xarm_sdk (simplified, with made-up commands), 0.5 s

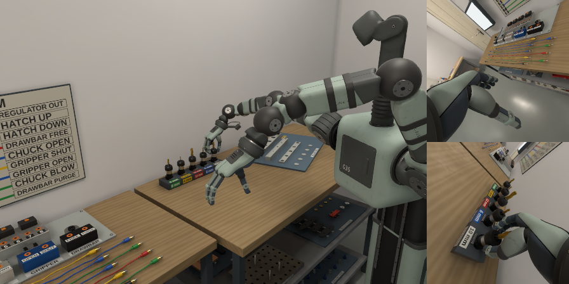R 344 -713 944, 0 0 -100, 99 15 0, 33, tips 13 15 104, 20 60 105, 6 61 105, -8 34 56. L 570 71 1155, 0 0 -100, -100 0 0, 81, tips 13 10 103, 18 -89 104, 3 -89 105, -11 -90 102. Base. Camera 848 795 1579, -30 -89 -35, -94 33 -3
right.set_servo_cartesian([343.9, -712.8, 944.3, 180.0, 0.0, 98.8])
right.set_gripper_position(344)
right.move_thumb(13.1, 15.5, 104.5)
right.move_index(20.1, 60.3, 105.3)
right.move_middle(5.7, 61.1, 104.9)
right.move_ring(-8.1, 33.5, 55.6)
left.set_servo_cartesian([569.9, 70.6, 1155.0, 179.8, 0.1, -90.0])
left.set_gripper_position(850)
left.move_thumb(12.6, 10.3, 103.3)
left.move_index(17.7, -89.0, 104.3)
left.move_middle(3.4, -89.5, 105.3)
left.move_ring(-10.6, -90.1, 102.1)
base.move(0.0, 0.0, 0.0)

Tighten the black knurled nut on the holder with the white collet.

right.set_servo_cartesian([343.9, -711.4, 945.7, 179.9, -0.5, 74.8])
right.set_gripper_position(120)
right.move_thumb(15.3, 46.6, 94.8)
right.move_index(18.1, 44.6, 101.1)
right.move_middle(4.7, 46.2, 99.9)
right.move_ring(-8.1, 33.5, 52.4)
left.set_servo_cartesian([569.7, 71.5, 1155.1, 179.9, 0.1, -90.0])
